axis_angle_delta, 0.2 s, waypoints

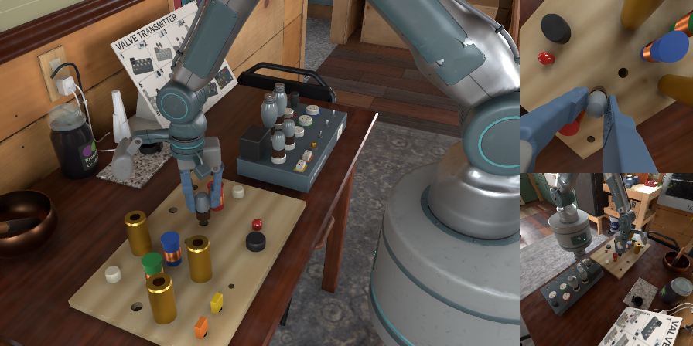R 519 188 75, 0 0 -100, 67 74 0, 30. Camera -32 693 696, 48 -64 -59, -80 -60 0

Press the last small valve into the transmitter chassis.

position: 0.1 0.0 1.1; rotation: 0.09 -0.17 0.98 0.7; gripper: 0.1
